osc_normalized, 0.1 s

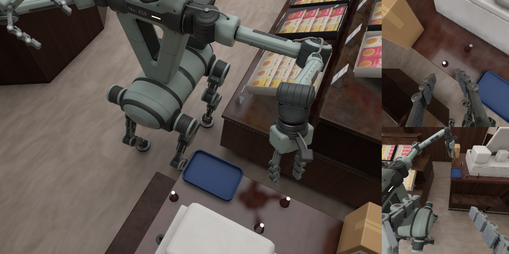R 415 -76 1103, -6 81 -59, 98 -4 -17, 116. L 438 621 920, 25 26 -93, 74 -67 0, 51. Camera 811 544 1623, -47 -25 -85, -46 89 0

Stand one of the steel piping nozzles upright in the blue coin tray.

[0.000, 0.000, 0.000, 0.000, 0.000, 0.000, -1.00, 0.020, 0.023, -0.059, 0.000, -0.004, 0.007, 0.12]
